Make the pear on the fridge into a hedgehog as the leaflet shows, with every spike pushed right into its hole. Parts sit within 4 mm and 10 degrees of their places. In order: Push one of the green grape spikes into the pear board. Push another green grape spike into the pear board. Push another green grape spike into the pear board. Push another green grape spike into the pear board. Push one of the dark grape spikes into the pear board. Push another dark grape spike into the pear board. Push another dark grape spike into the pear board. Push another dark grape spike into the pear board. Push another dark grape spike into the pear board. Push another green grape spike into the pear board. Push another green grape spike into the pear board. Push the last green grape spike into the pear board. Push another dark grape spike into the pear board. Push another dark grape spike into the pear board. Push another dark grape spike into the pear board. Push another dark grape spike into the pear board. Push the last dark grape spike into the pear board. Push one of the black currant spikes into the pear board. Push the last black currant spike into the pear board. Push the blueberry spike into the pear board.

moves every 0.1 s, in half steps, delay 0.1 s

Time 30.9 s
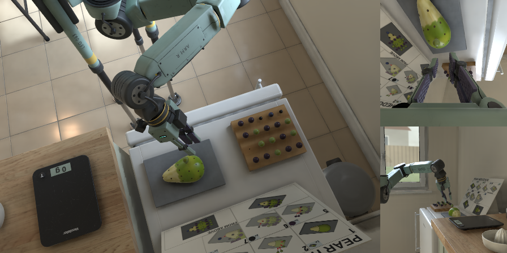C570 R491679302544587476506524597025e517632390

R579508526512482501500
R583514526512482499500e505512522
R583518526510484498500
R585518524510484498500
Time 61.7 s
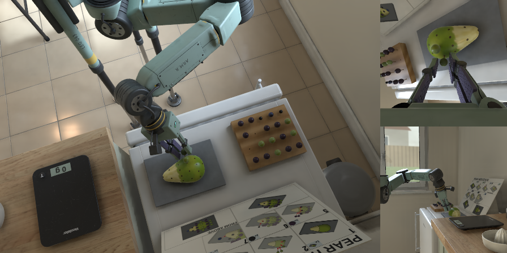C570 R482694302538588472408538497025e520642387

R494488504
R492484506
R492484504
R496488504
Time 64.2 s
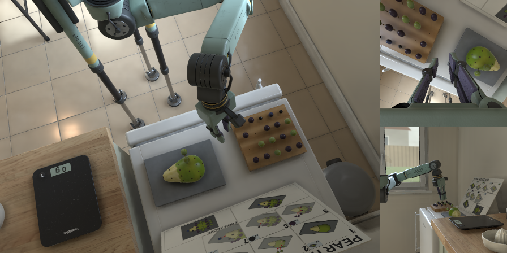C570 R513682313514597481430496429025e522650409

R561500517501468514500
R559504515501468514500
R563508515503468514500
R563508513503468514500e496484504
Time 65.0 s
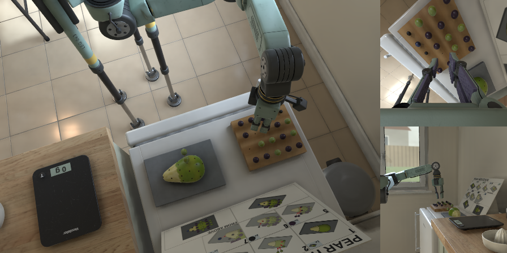C570 R541684319500599487474487404025e522649412

R555514513505468512500
R551512512506468510500
R545514512508468510500
R542514510508468510500
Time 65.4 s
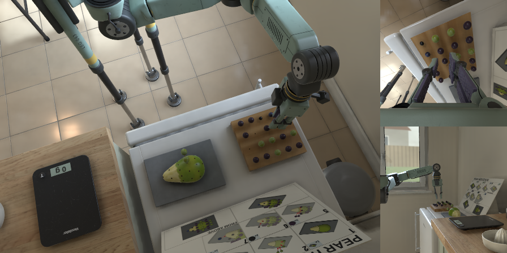C570 R553687322492599490499490401025e522650408

R540518508508468510500
R532520507510468510500
R522522505510472510500
R510524502504484504500
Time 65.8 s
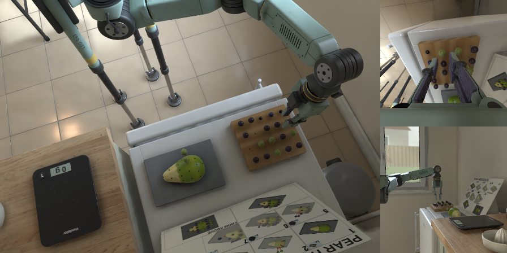C570 R561691324485599494524497403025e523650402

R502528500
R500524502
R500518502
R500510500
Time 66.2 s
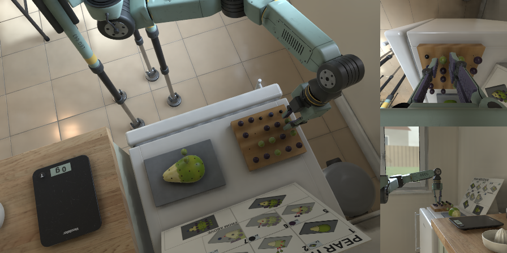C570 R563696325484598494531500405025e523653402

hold
hold
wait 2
R500500500500500500487
hold
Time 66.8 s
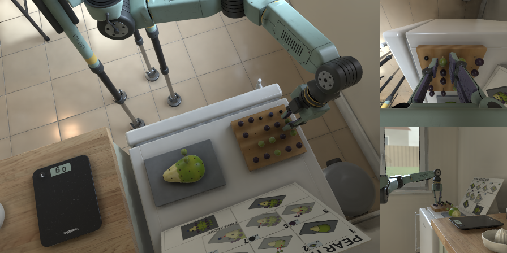C570 R563698325484599494531500405025e523653402

hold
hold
hold
hold
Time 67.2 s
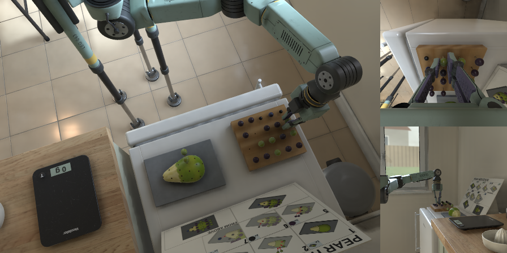C570 R563698325484599494531500405016e523653402

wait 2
R500492500
R500482500
R500466500
R498454498502502500500e495466486
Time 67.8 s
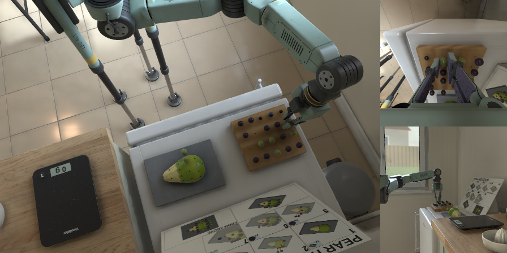C570 R563696325484598494531499405016e523653402

R481448487506510502500e491452476
R461446478508518504500
R443452469508522504500e488458467
R434468463506522504500e485460469
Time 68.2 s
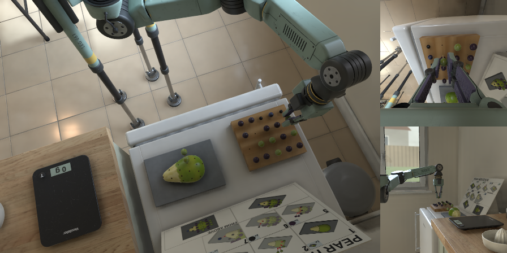C570 R558685322482598498524503403016e521644397

R428478459506520504500
R424484454506520506500
R422486450506520506500
R424490452506518504500
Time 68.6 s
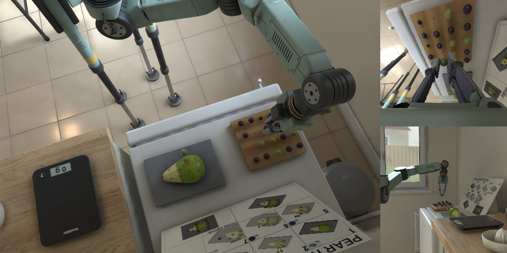C570 R543680313479598506508508401016e519638390

R424492452506516506500
R424494452506516506500
R424496454506518506500
R424496456504518506500
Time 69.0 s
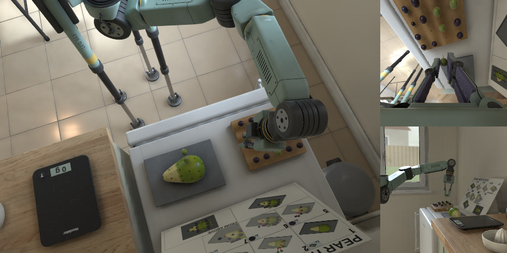C570 R527678303477596513495512401016e517637380

R428496461504516506500
R430498463504518508500
R432504461506518508500
R430508459506518508500e477500445
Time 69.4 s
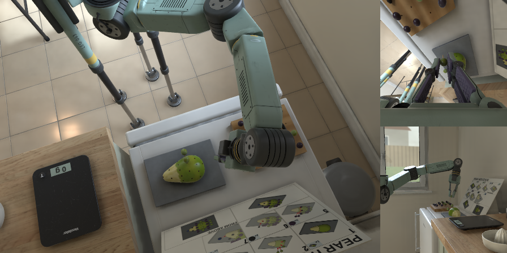C570 R511677294475595520481515403016e513637369

R436508465504516508500e474490455
R445508471504516506500
R455510476504514506500
R463516480502514508500
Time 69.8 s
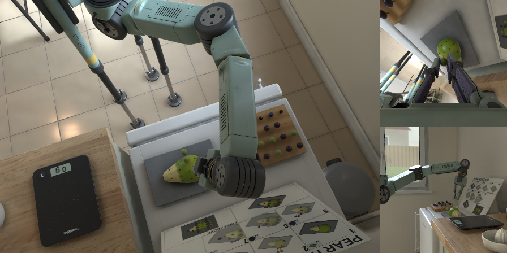C570 R497679286473592527468518407016e508637358

R473520489502512506500
R480522495502508504500
R490520500502504502500
R498516502
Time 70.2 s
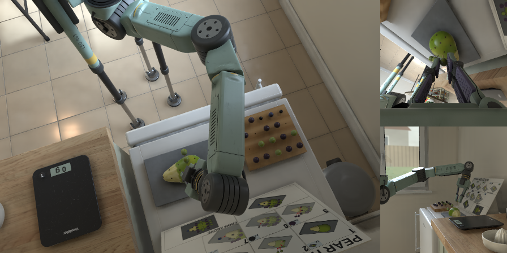C570 R490683283471591531459518411016e506640353

hold
R500502502
hold
hold
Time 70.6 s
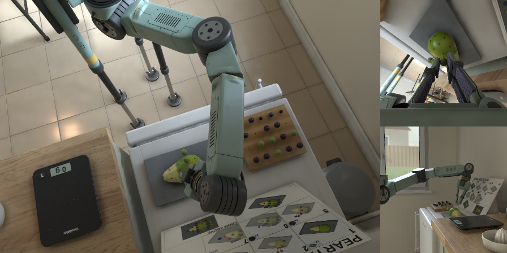C570 R490685283471590532458518411016e507641354

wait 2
R502500500498500502500
R502502500498500504500
R502502500498498506500
R502502498498498506500
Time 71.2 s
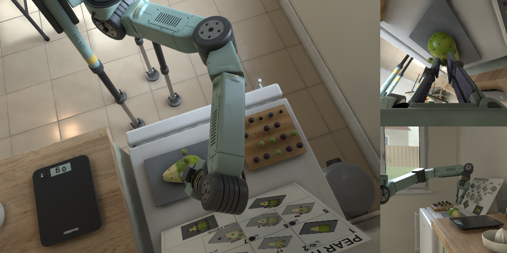C570 R490685284470590531458516411016e507641354

R502504498498498506500e504494508
R502504500498498504500
Re500486506
hold
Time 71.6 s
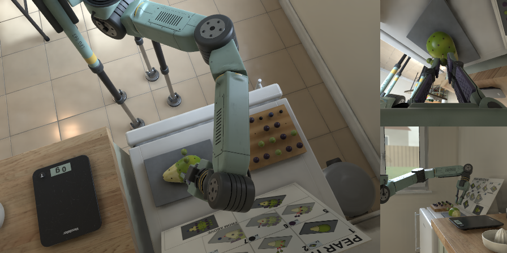C570 R490685283466589529459513410016e508641355

R500498500500500502500
hold
R500500500500500500500
hold
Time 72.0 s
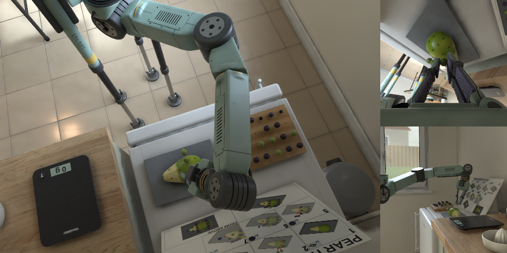C570 R490685283465589529459513410016e508640356

hold
hold
R498502500
hold
R498504500
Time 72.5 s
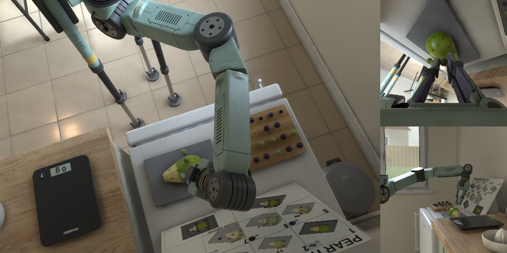C570 R490686283465589529459513410016e508640356

R500506502
R500506502
R500506502
R500508502
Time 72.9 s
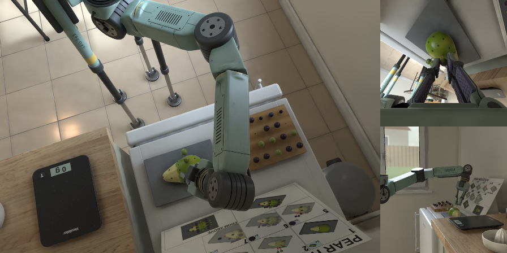C570 R490687284465589529459513410016e508640356

R500508502
R498508504
R498510504
R498510504
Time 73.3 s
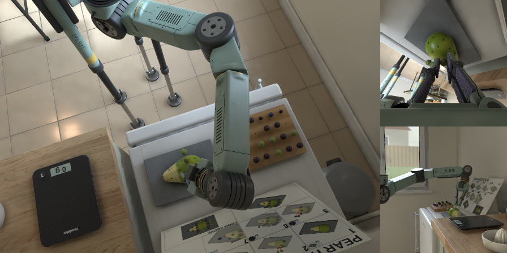C570 R490688284465589528459513410016e509641357

R498510504
R498510504
R500508504
R500506502
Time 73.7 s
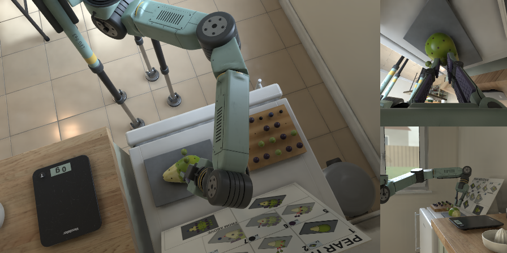C570 R490690285465589528459512410016e509641357

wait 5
R500504502
R500500500
hold
R500498500
